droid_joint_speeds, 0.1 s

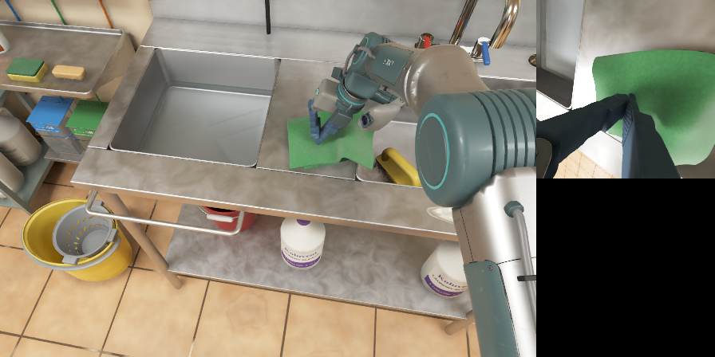R joints -13 66 59 -153 -53 -3, 731 252 903, -1 38 -93, 0 -93 -38, 0. Torso joints 263. Camera 162 234 1623, 52 13 -85, 17 -98 -4

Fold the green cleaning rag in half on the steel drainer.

[0.00, 0.00, 0.00, 0.00, 0.00, 0.00, 1.00, 0.000]
